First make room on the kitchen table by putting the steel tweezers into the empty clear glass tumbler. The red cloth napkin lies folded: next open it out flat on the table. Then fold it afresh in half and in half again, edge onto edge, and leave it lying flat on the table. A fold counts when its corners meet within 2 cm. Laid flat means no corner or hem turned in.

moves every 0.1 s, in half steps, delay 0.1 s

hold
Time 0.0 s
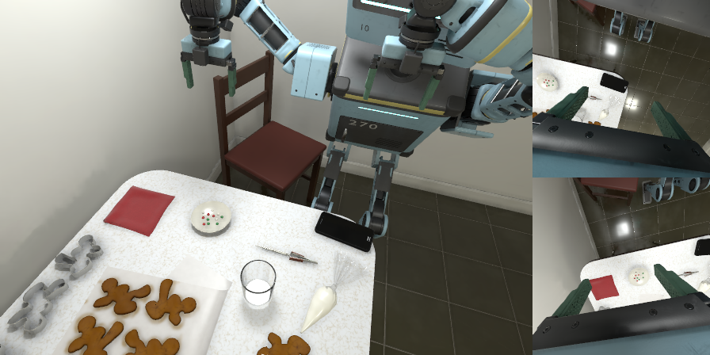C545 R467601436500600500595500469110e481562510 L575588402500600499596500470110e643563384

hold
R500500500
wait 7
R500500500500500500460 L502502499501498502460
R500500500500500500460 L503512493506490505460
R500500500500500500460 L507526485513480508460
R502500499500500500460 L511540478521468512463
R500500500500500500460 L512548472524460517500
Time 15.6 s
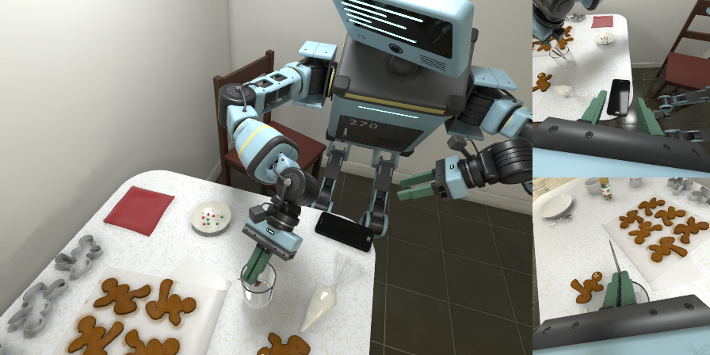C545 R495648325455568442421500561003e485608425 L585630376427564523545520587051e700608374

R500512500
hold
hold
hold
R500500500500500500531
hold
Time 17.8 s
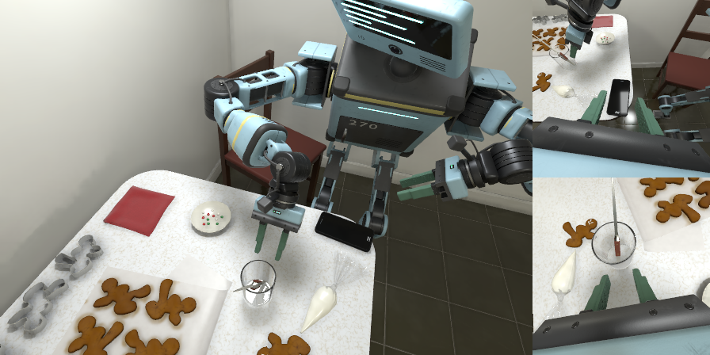C545 R505663346482585451406500534040e473611438 L585630376427564523545520587051e700609374

R496572489505490497500
R496552489501496498500
R498530493
hold
hold
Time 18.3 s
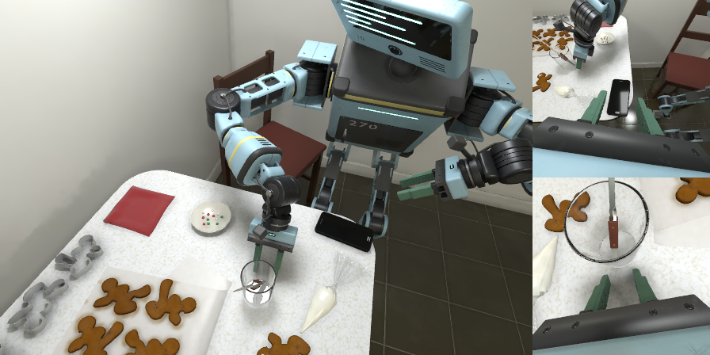C545 R505675344485587452405500530040e474617436 L585630376427564523545520587051e700609374

hold
R492498491
R487498481
R488500477
R491500477
R493500478
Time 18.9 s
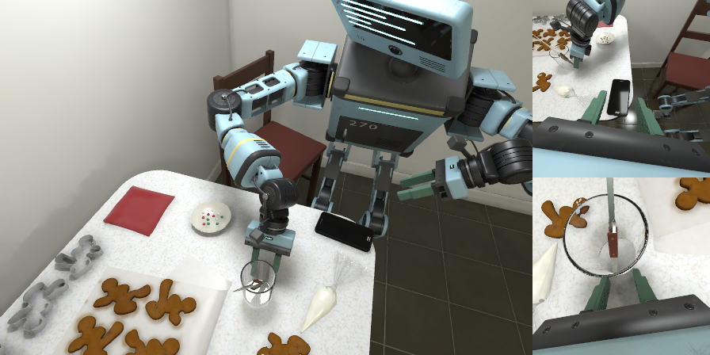C545 R502675340485587452405500530040e476617434 L585630376427564523545520587051e700609374

R493500478
R493500478
R493500478
R493500478
R493500481
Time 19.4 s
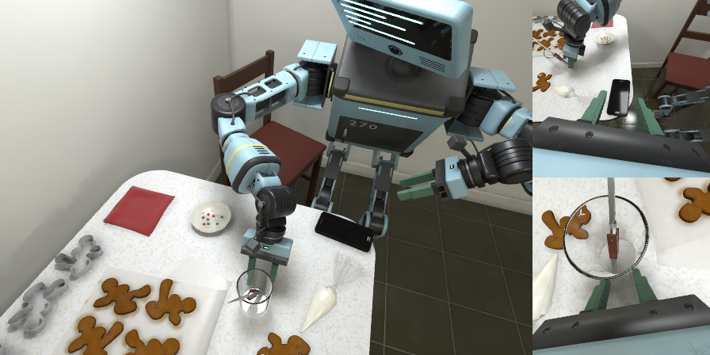C545 R500675334485587453405500530040e479618430 L585630376427564523545520587051e700609374

R498500487
hold
hold
R499500502
R499498504500502500516
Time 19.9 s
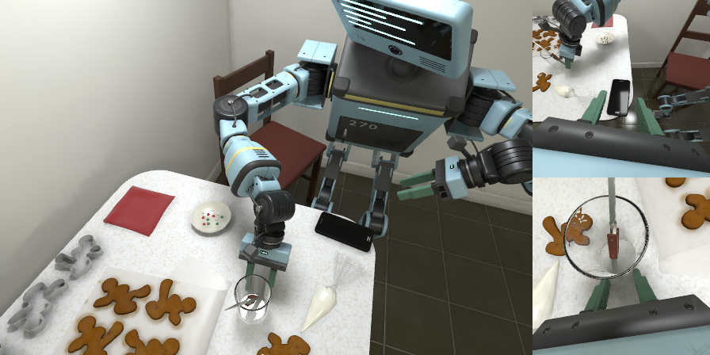C545 R500675332485587452405500530040e480618429 L585630376427564523545520587051e700609374

R503490521501504498500
R506482539503506497500e480482523
R499474565508516497500
R491470587515526492500
R483468599522532487500
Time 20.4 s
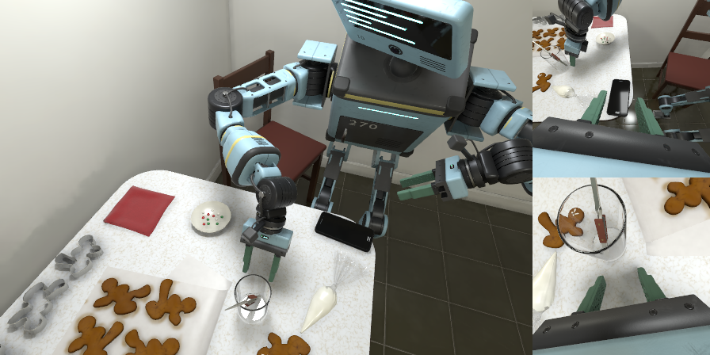C545 R500670346483590459409501541056e474614436 L585630376427564523545520587051e700609374

R474468607526538485500
R469476610526540482500e467482556
R466484610524542481500e468486562
R463498611524542481500e468496568
R463506608520542480500e469500576
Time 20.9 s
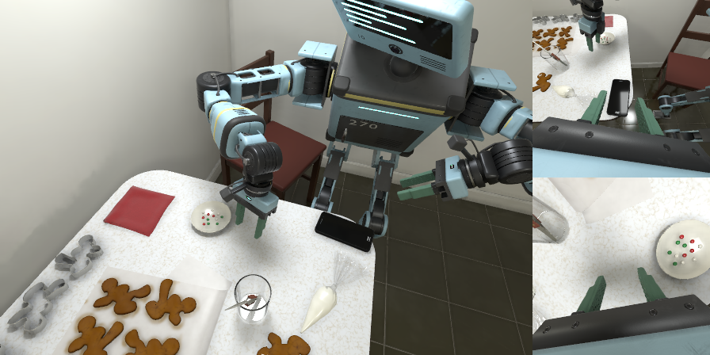C545 R491664375488598485430502572056e465610452 L585630376427564523545520587051e700609374

R464512601518540482500e472506579
R467512588514536483500
R474512567512528486500
R481508547509520489500
R492504525
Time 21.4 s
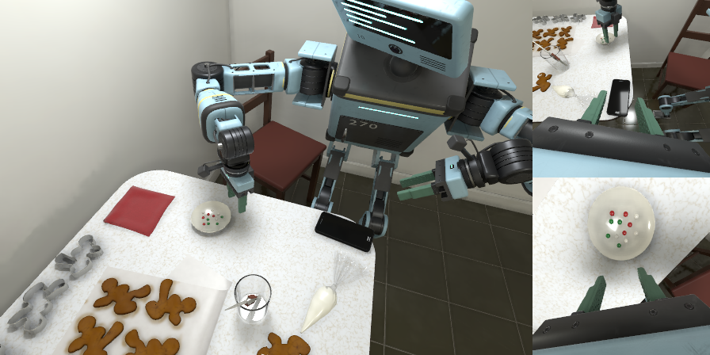C545 R483667396499600499454501589056e459612469 L585630376427564523545520587051e700609374

hold
R500500500
hold
R500504500
R498522499
R497540497
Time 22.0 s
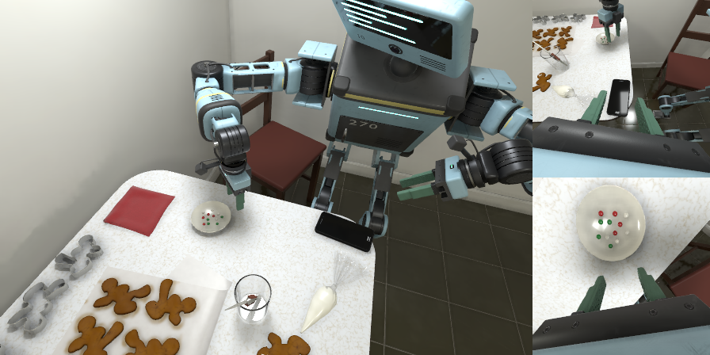C545 R483668397500600499455500589056e459613470 L585630376427564523545520587051e700608374

R493542496501502498500
R490534494
R484520491500500500500
R479508490
R475502489
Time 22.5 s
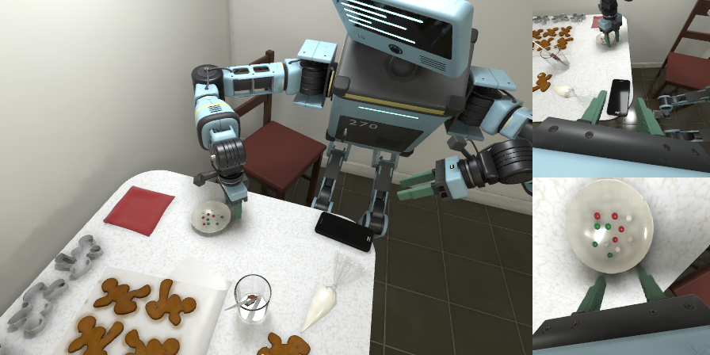C545 R480677395500600500455500589056e460615469 L585630376427564523545520587051e700608374

R475500486
R471500485
R466500484
R460500482
R454500476e504494480
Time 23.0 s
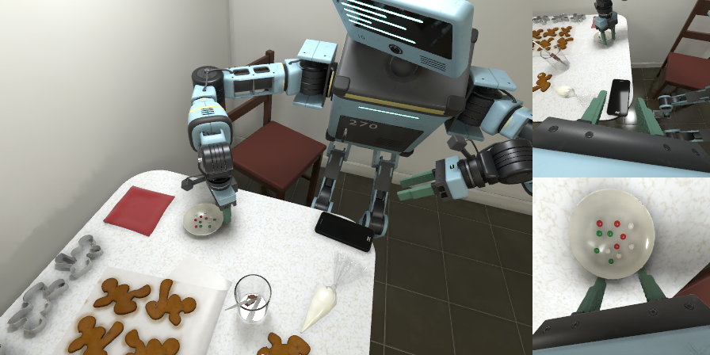C545 R472677391500600500455500589056e460616466 L585630376427564523545520587051e700608374

R450500475
R451498477
R457500479
R462500480500500503500
R471500485
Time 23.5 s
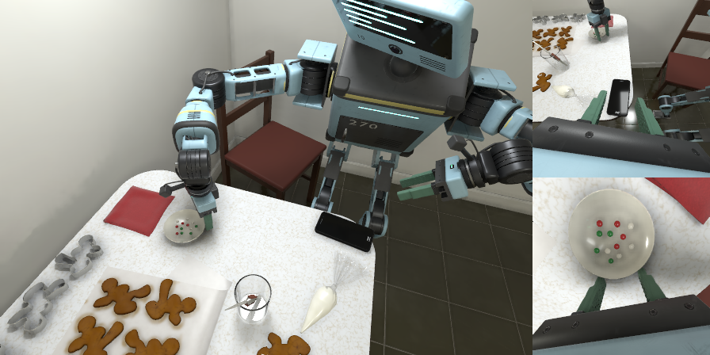C545 R459677385501600500455500589056e462615461 L585630376427564523545520587051e700609374

R478500489
R488500495
hold
R500500500
hold
R502498501500500500486
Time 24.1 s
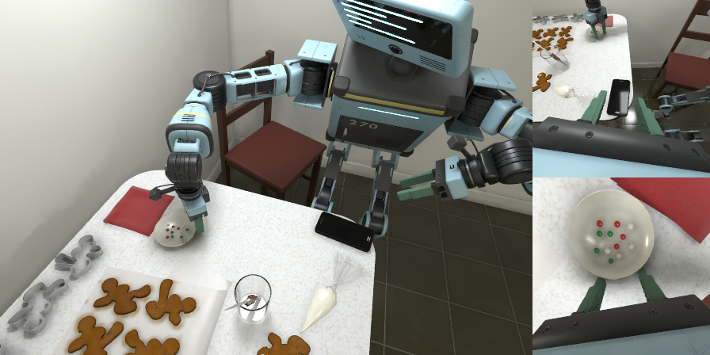C545 R455677383500600501455499589056e462615459 L585630376427564523545520587051e700609374

R513490506
R522478511498500499500
R516456509
R498442506
R454458498499500502500
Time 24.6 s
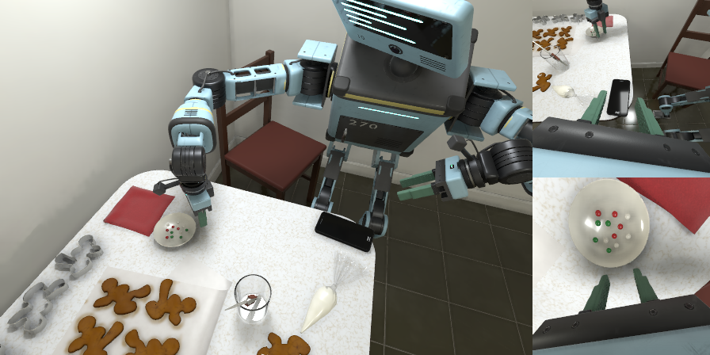C545 R458670385500600500455500589042e461613462 L585630376427564523545520587051e700609374

R413486491499500504500e505490485
R393502487498498506500e508494472
R391504485498498506500e513500464
R398506486498500506500e518502458
R407508489498500506500
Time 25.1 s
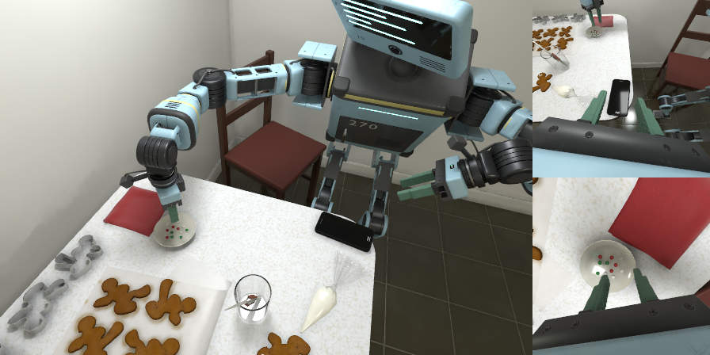C545 R435667382497600498455501589042e464612454 L585629376427564523545520587051e700608374

R423508489
R441506492499500504500
R466502494
hold
hold
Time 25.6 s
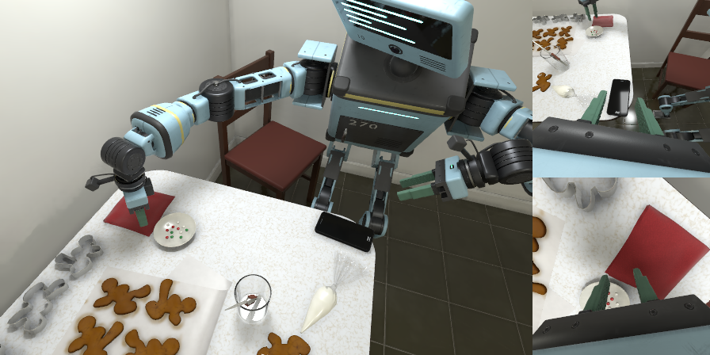C545 R419668380495600497455500589042e470613442 L585630376427564523545520587051e700609374

hold
R496520502499498502500
R492536503500498503500
R490542502500500503500
R493538499
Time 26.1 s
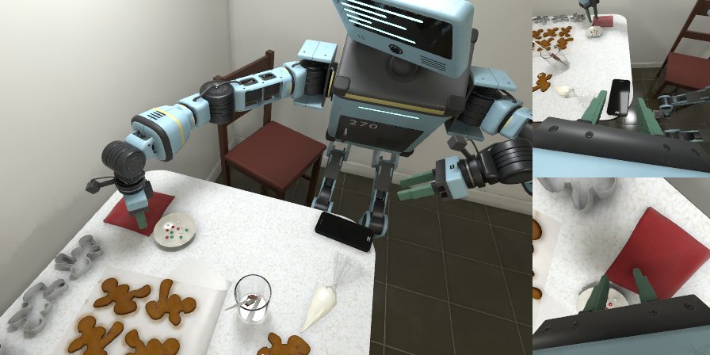C545 R418673381493600497454500589042e470616442 L585630376427564523545520587051e700609374

R494524500499500502500
hold
hold
hold
hold
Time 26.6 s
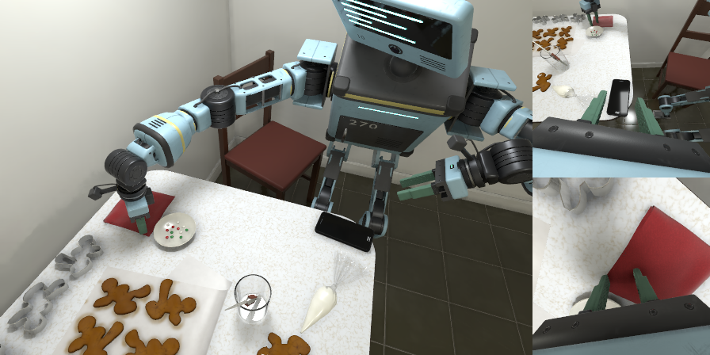C545 R417677381493600496454500589042e470618442 L585630376427564523545520587051e700609374

R500502500
R500504500
R500504500
R500504500
R500506500
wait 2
R500506500500500500494
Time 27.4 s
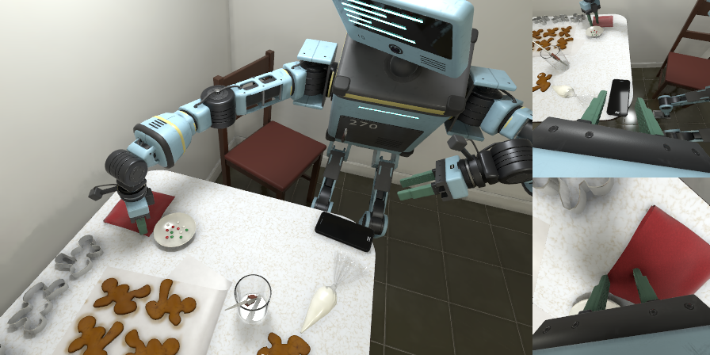C545 R417678381493600496454500589042e470618442 L585630376427564523545520587051e700609374

hold
R499504502502500501494
hold
R499506502500500500494
hold
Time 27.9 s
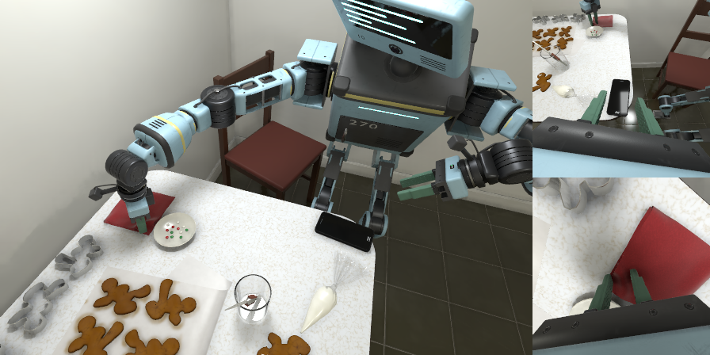C545 R417678381492600495454501589026e470618443 L585630376427564523545520587051e700609374

R499506502502500501494
hold
R499504502503500500494
hold
R500506500500500500495
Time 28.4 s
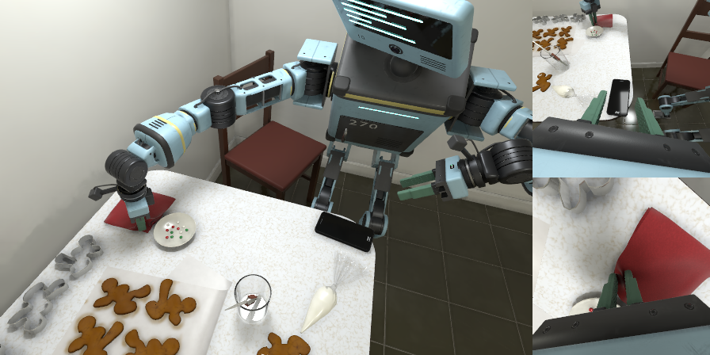C545 R417678381493600496454500589015e470618442 L585630376427564523545520587051e700609374

hold
R499506502500500500497
R499506502
R499506502502500501497
hold
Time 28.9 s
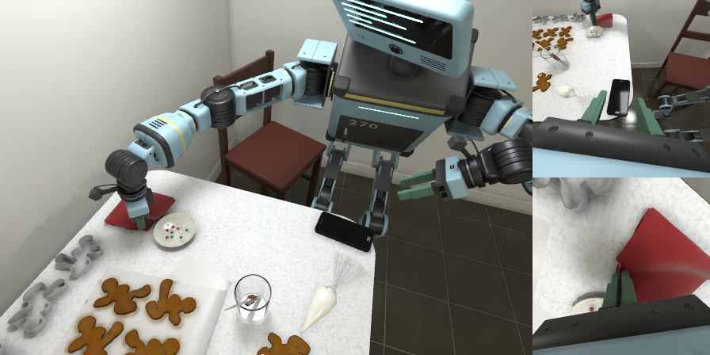C545 R417678381492600496454500589002e470618442 L585630376427564523545520587051e700609374

hold
R499504502
hold
R499504502500500500504
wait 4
R496482507
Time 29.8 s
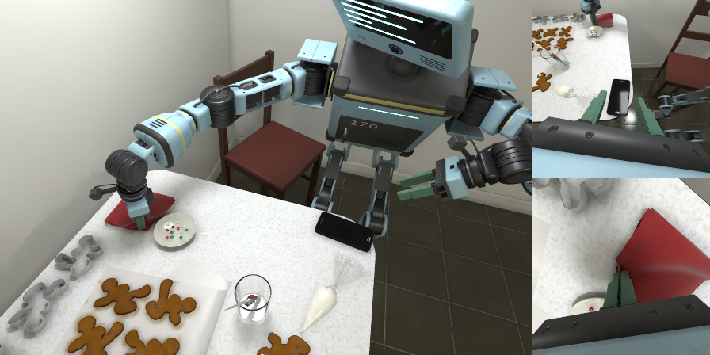C545 R417678381492600496454500589002e470618443 L585630376427564523545520587051e700609374

R493464515501500498500
R491456516
R494462513501502498500
R498476509
hold
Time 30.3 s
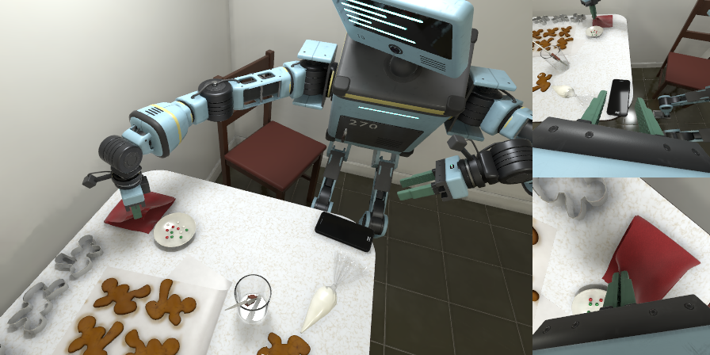C545 R416669384493600496455500589002e468614446 L585630376427564523545520587051e700609374

hold
hold
R499482504500502500500 L500500500500500500490
R498464511500504500500
R498446517500506500500
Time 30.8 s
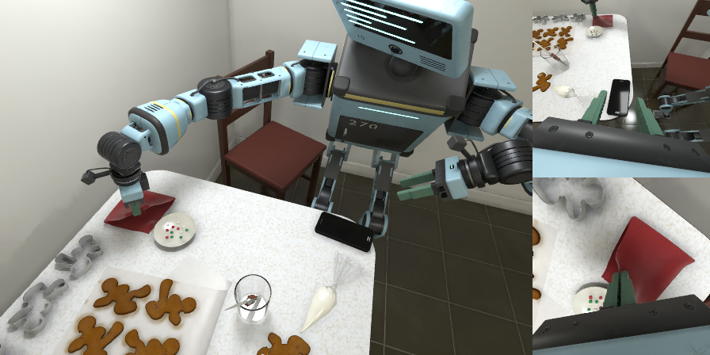C545 R415665385493600497456500590002e467612448 L585630376427564523545520587041e700609374

R500438521500508500500
R500424524498510499500
R501414527498512499500
R505406531497514500500e491458535 Le500500500
R511404533496516499500e492460543 L498500499
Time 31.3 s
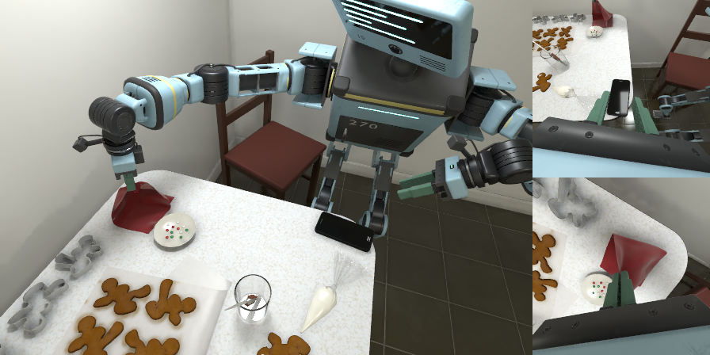C545 R416643392493600496465502594002e464603456 L585630376427564523545520587041e700609374

R518404537494518498500e492466549 L497500500500498503500
R526406538491520498500 L494500500502498504500
R536410538490522497500 L496500499502496504500
R544414538488522495500 L493498499502496504500
R554418533485524495500 L490500499503496505500
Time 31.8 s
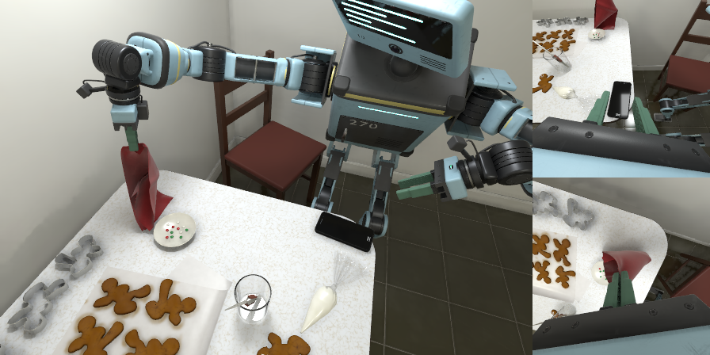C545 R424618402493599488484511598002e461597470 L583629375424562522542520588041e700609374

R562422527485526493500 L486500498505496507500
R572426517487528491500 L483502498506494508500
R581432507488530490500e503482521 L479504497506492511500
R587442493491530489500 L474508496508492512500
R594450483491530489500 L470510498510490513500
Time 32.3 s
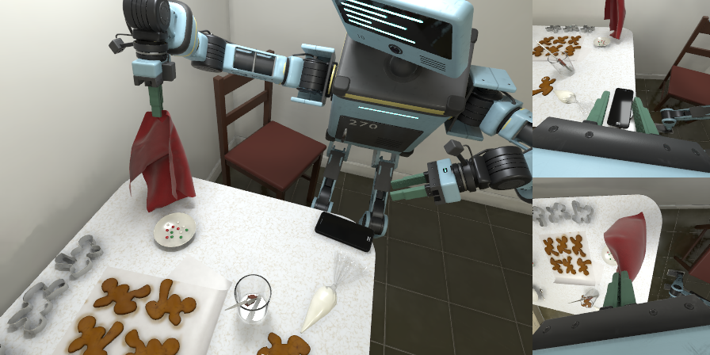C545 R443599406495597478511523597002e461593477 L578630375418553521536518592041e699613373

R596458472492530488500 L466510497511490515500
R597464467493530486500e511470475 L466510497511490518500
R599470461498530487500 L464510496511490518500
R598472460502532489500 L464512496511490518500
R593478456506532490500e526460446 L461512496513490516500
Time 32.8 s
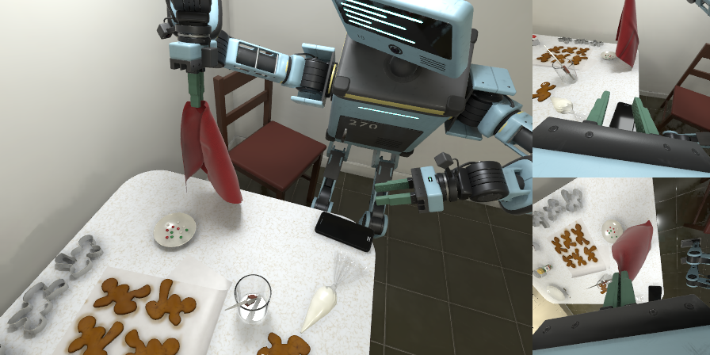C545 R470589398498597475541523588002e464586469 L568633374409538518524513596041e695619372

R591482452508532491500e531456445 L460512495513490516500
R587484454509532492500e535458443 L461512496511492518500
R582488454511532491500e541460440 L464512496510492516500
R572492459511528494500e540466447 L467512495508492515500
R561494466510524495500e539470455 L470510495508492512500
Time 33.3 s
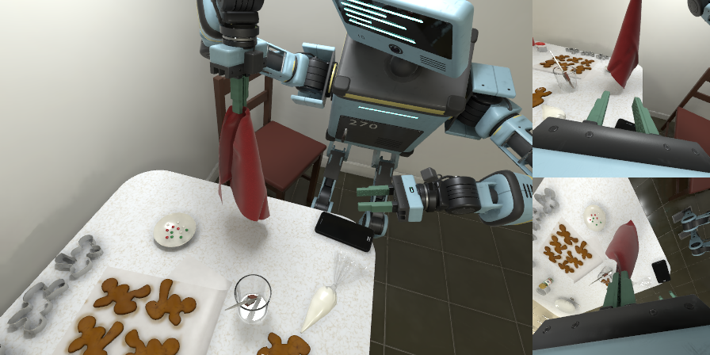C545 R493585386499599486566511574002e475575454 L558636373403522514516506599041e688625370

R550494472507520495500e534474463 L476506498506494511500
R539496476507516495500e529482469 L481506497505496510500
R528496482505510497500e521488479 L487504497505498507500
R520500489503506497500 L491502498503498503500
hold
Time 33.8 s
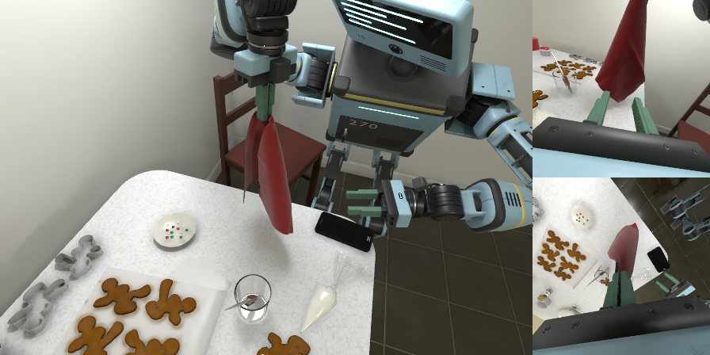C545 R503584380501600491575505566002e482570447 L554637372402514511512502599041e685628369

R503500500500502500500
hold
hold
hold
hold
